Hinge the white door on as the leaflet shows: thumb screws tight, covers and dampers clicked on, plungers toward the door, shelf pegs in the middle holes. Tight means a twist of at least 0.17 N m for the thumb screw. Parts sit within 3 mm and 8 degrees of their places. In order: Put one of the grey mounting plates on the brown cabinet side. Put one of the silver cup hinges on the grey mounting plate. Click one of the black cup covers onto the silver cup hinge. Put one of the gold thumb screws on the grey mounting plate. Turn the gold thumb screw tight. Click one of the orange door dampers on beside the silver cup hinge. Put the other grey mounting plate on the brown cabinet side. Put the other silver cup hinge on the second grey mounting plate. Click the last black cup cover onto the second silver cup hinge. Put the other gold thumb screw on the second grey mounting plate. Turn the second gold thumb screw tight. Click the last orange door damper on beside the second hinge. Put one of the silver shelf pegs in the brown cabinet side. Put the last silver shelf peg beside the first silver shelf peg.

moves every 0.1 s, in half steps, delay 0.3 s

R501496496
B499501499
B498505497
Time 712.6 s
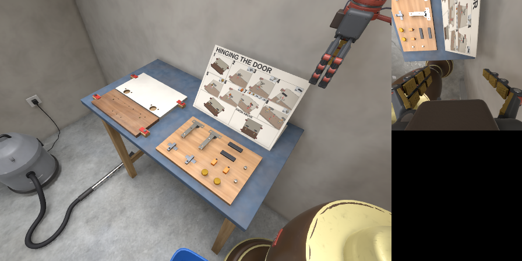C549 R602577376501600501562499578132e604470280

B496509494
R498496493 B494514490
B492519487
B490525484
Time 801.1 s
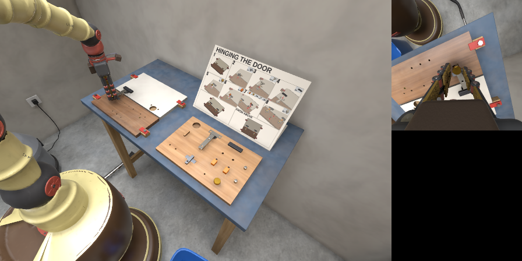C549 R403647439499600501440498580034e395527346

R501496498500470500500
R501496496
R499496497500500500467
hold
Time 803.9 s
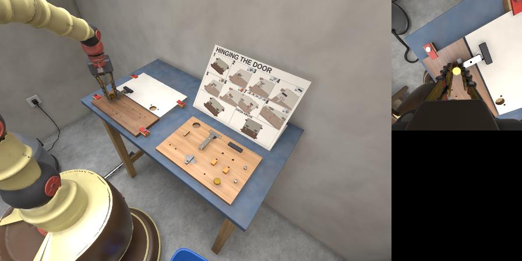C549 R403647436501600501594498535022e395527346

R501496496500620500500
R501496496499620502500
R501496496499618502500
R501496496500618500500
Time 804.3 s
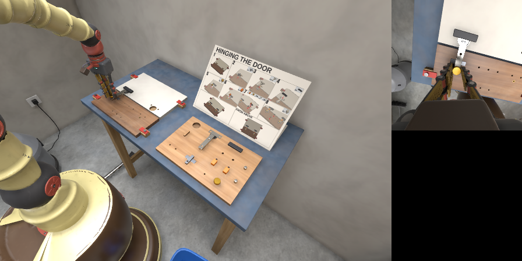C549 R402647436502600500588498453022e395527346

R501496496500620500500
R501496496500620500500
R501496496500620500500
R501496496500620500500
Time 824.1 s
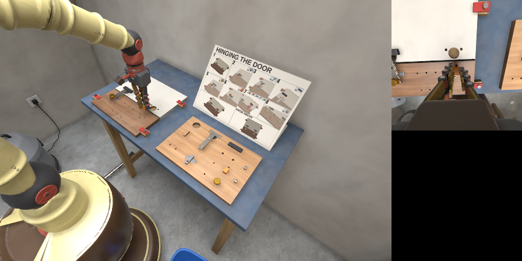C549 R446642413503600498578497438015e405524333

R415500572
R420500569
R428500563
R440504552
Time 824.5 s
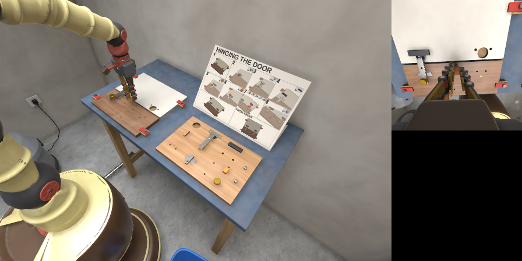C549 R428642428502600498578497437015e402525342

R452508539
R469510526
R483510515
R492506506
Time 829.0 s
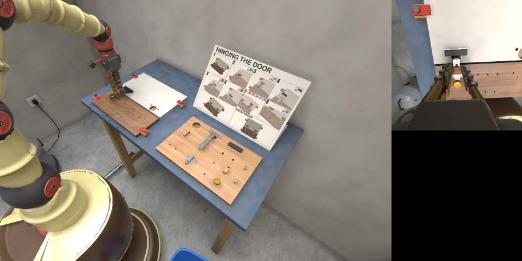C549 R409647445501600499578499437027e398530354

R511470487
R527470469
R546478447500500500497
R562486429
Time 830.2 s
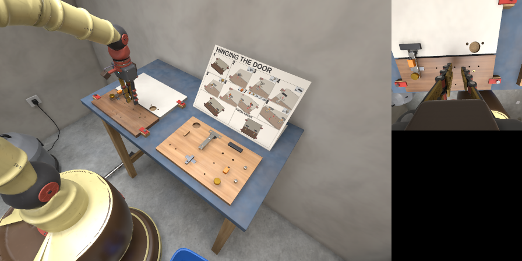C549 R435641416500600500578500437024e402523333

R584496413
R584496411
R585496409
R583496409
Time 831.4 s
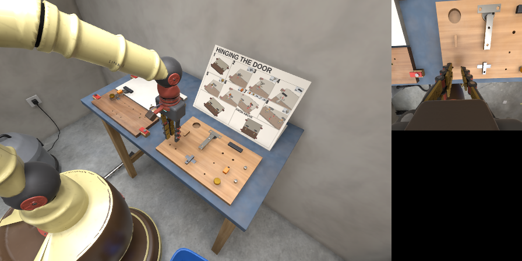C549 R486641364501600501578500437024e408521317

R538518459
R522520477
R508516488
R501506496
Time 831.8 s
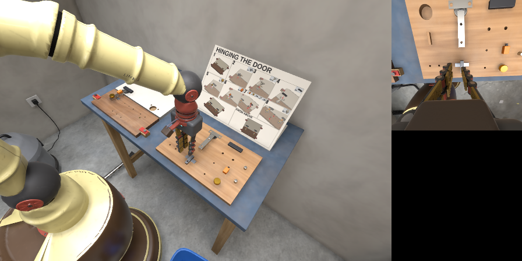C549 R498643350501600500578500437024e415522316

hold
hold
hold
hold
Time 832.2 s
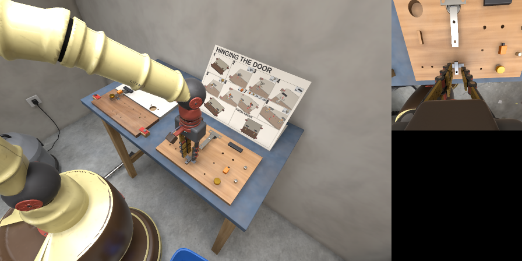C549 R500646348501600500578499437024e418523317

R497498501
hold
hold
hold
R498506499
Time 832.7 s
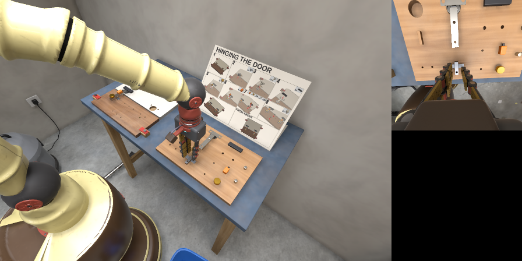C549 R500646349502600499578498437024e418523317

R497514501
R497522501
R499520502
R498516499
R498510499
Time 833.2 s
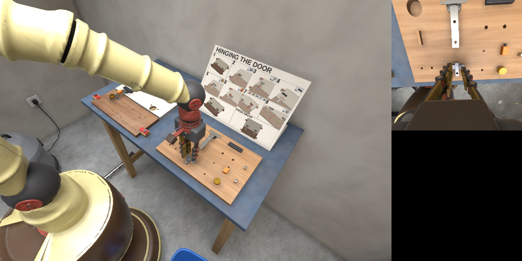C549 R500648349501600499578498437024e418524317

hold
R499500497
R499498497500498500490
R498498499500498500490
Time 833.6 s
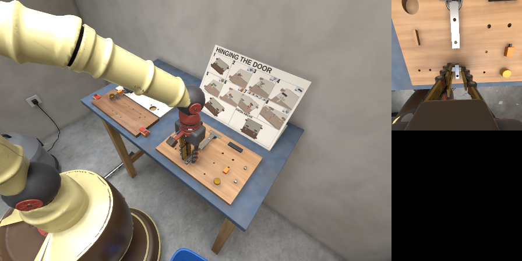C549 R500651349501600499578498437024e420525318

R498498499500500500476
hold
hold
hold
hold
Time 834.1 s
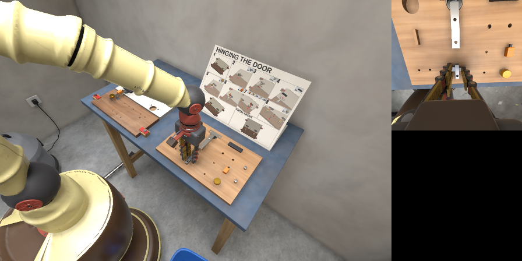C549 R500651349501600499578499438024e420525318

hold
hold
hold
hold
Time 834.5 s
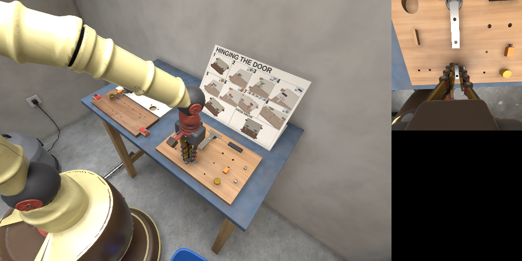C549 R500652349501600499578499438011e420525318

R498492499
R498486499
R498478499
R498474499
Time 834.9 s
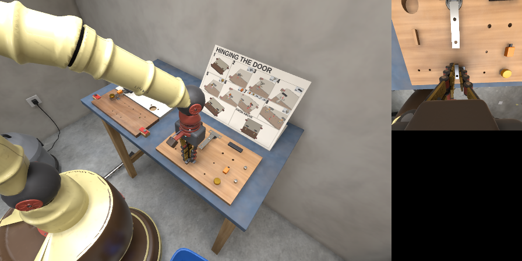C549 R500652349501600499578499438010e420525318

R498474499
R498478499
hold
R498494499
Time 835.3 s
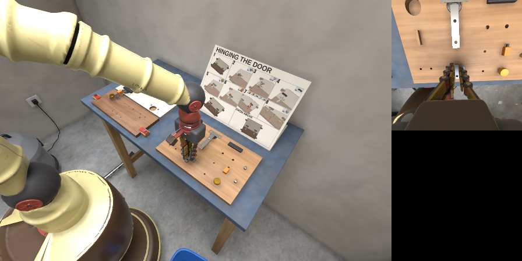C549 R500648349502600499578498438010e419524317

hold
hold
hold
R494486505
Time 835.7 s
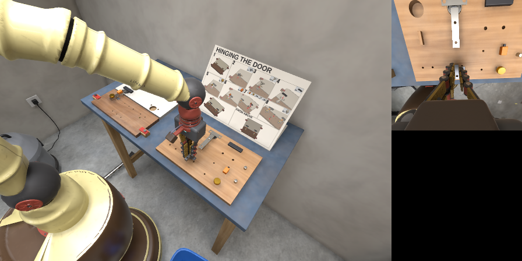C549 R500646349501600499578499438010e418523317

R488478511
R474472523
R459478537
R443482555
R432490569
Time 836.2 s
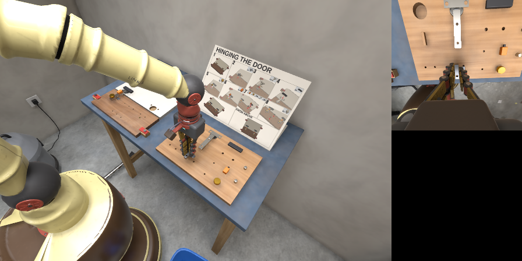C549 R499644350502600499578498438010e417523317

R424494577
R420498582
R417498583
R418498581
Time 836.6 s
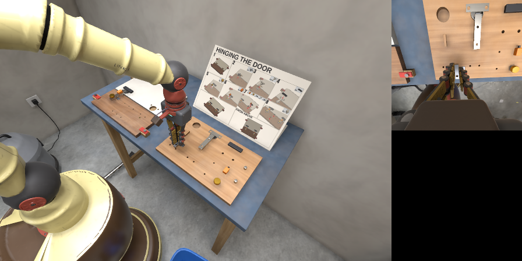C549 R487641362502600499578497438010e410522317

R418498581
R417498583
R417498583
R418498581
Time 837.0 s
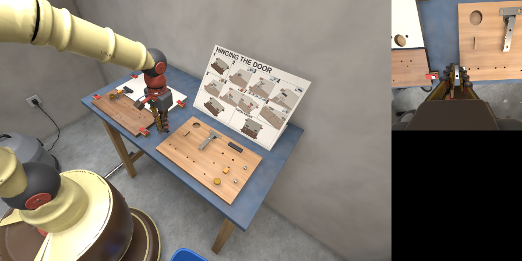C549 R471641379503600498578497438010e405521318

R424500577
R432506569
R445516554
R458524539
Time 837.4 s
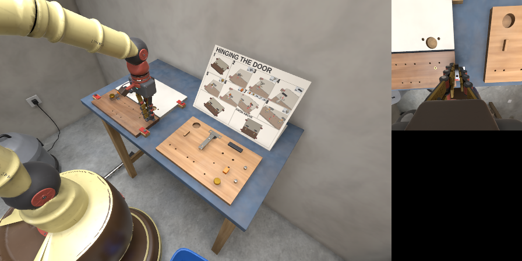C549 R454641396503600498578497438010e403521322

R476524524
R490520512
R497512501
hold
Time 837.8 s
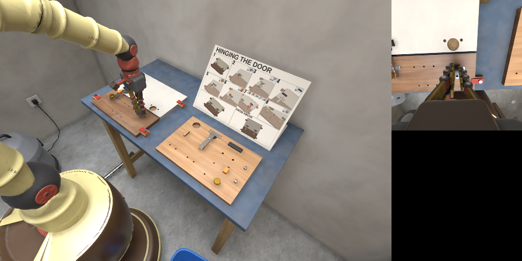C549 R443645407502600499578498438010e403523328

hold
hold
R501498498
hold
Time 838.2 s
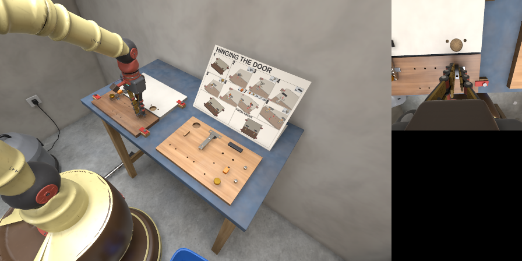C549 R443648408501600499578498438010e404523330

R501498496
hold
R501498496
hold
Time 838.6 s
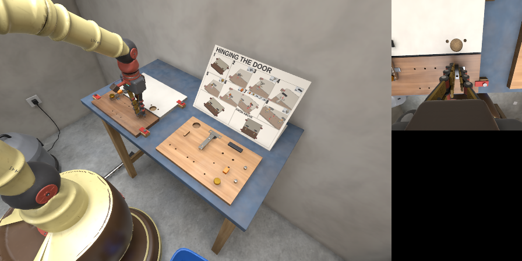C549 R443648408501600499578498438010e404523330

hold
hold
hold
R501498496
hold
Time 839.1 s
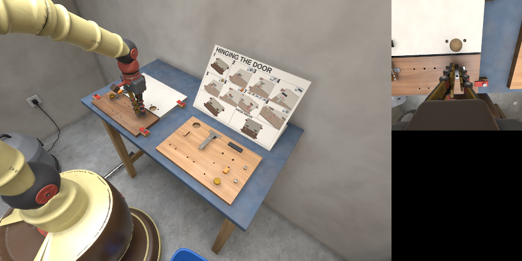C549 R443648408502600499578498438010e404523330

R503500497
R501502498
R501504498
R499504497
R501504498
R501504498
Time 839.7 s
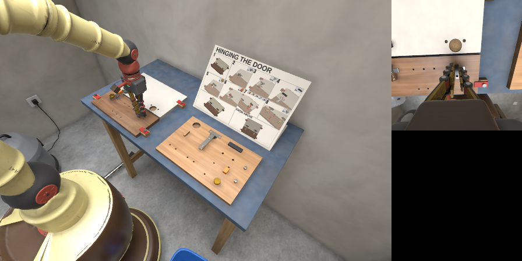C549 R443649407501600499578498438010e404524331

R501504496
R501506496
R501506496
R501506498
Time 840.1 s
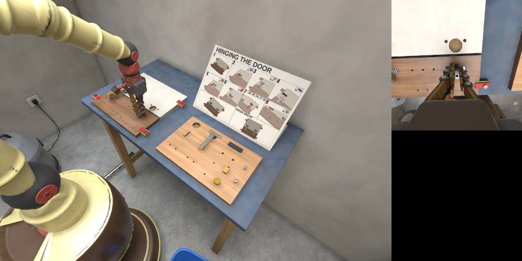C549 R443650408501600499578498438010e405524332

R501510498
R501498498
hold
hold
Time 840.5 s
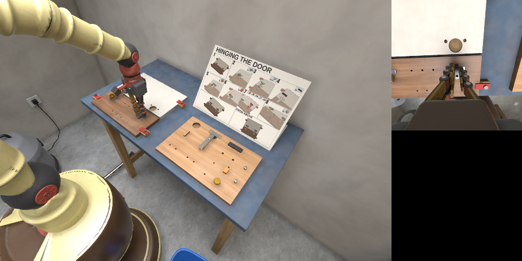C549 R443651407501600500578499438010e405524332

hold
hold
hold
R501498496500500500514
R501498496500500500512
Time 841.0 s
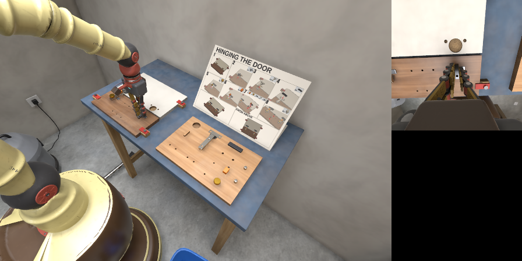C549 R443651407501600499578499438010e405524332

hold
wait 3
R499498497
R499488497
R501476498500500500510
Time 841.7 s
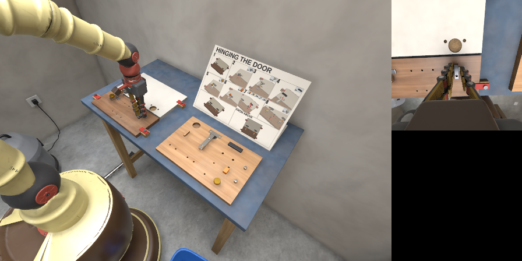C549 R443651407501600499578499438022e405524332

R510460495
R523452486
R547458477
R571470468
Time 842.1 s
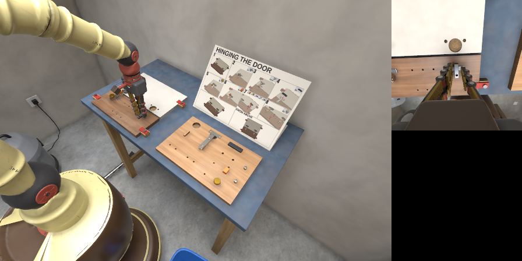C549 R443649407501600499578498438022e405524331

R590482461
R598490455
R601496452
R603498453
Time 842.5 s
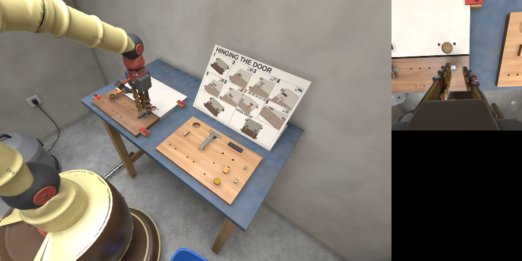C549 R452642404501600500578499438032e405522327

R603498453
R603498453
R605498453
R605498453
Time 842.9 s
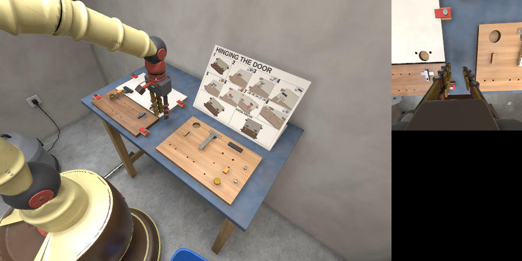C549 R472641395500600500578500438032e411523328

R603498453
R603498453
R597500457
R587502462
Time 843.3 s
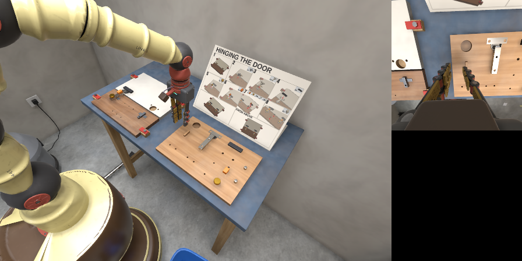C549 R493641386500600500578500438032e421525329

R570506470
R554512475
R533518483
R516518490
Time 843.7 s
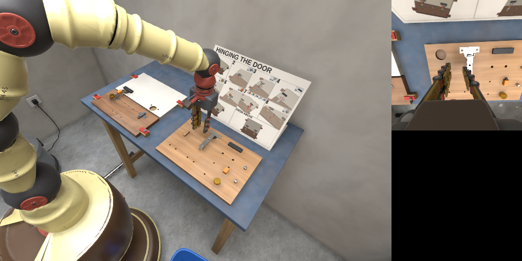C549 R513641378500600500578500438032e432529330

R503510497
hold
hold
hold
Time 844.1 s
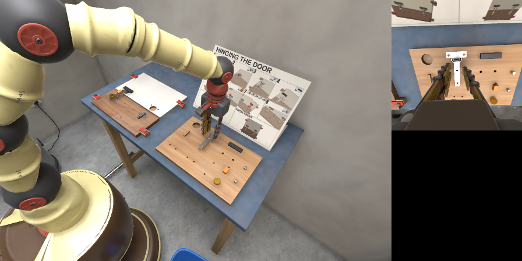C549 R521645374501600499578499438032e438532331

hold
hold
hold
R496494501
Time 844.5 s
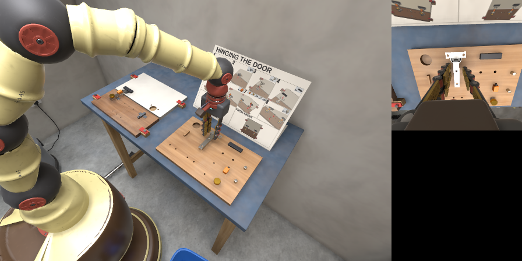C549 R521645374501600499578499438032e438532331

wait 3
R500504500
R500510500
R499516502
R499516502
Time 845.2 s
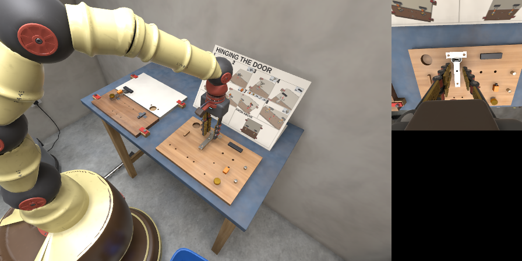C549 R521645374501600499578499438032e438532331

R498516499
R498514499
R498510499
R498506499
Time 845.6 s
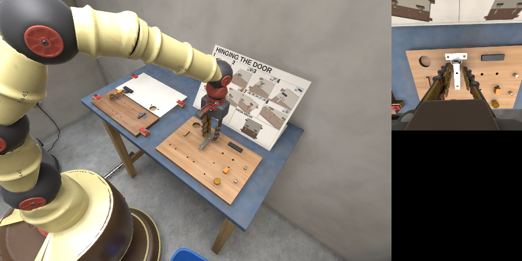C549 R521648375501600499578499438032e439533332

hold
hold
R498496499500500500468
hold
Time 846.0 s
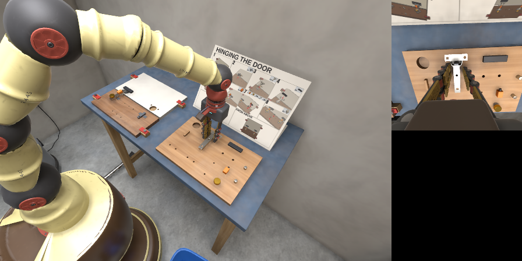C549 R521651375501600499578499438032e440534332

R498498499
hold
hold
hold
hold
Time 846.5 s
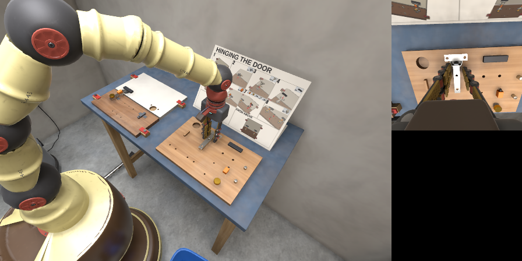C549 R521651375501600499578499438029e441534332

hold
hold
hold
hold
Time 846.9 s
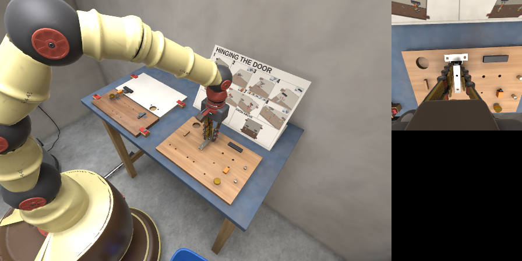C549 R521651375501600499578499438018e441534332

R498492499
R498486499
R498480499
R498478499
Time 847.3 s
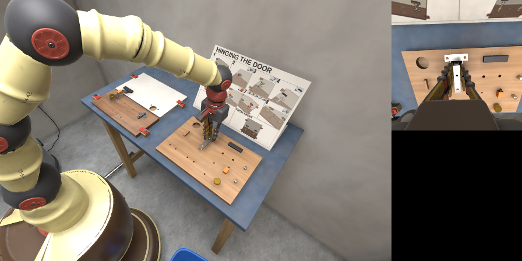C549 R521651375501600499578499438017e441534332

R498476499
R498474499
R496478499
R496484499
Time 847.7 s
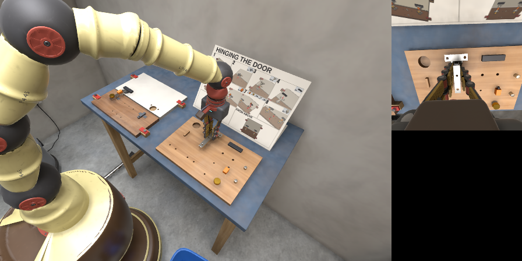C549 R521648375501600499578499438017e440533332

hold
hold
hold
R493486502
